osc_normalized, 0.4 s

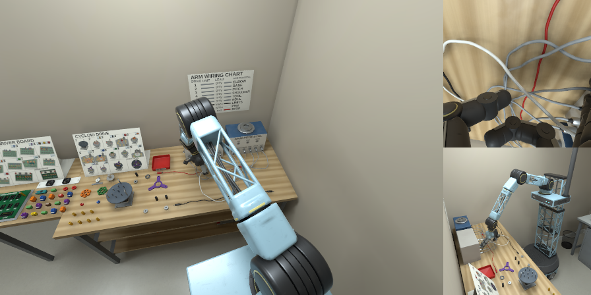R 789 27 70, -12 -30 -95, 99 -9 -10, 115, tips 0 -21 158, 30 116 163, 0 117 164, -30 -25 119. Base. Camera 17 178 1075, 67 -22 -71, -31 -95 0

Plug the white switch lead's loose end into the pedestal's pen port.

[-0.017, 0.111, 0.331, 0.000, 0.000, 0.000, -0.53, 0.000, 0.000, 0.000, 0.000, 0.008, -0.008, 0.000, 0.008, -0.006, 0.000, 0.000, 0.000, 0.000, 0.000, 0.000]
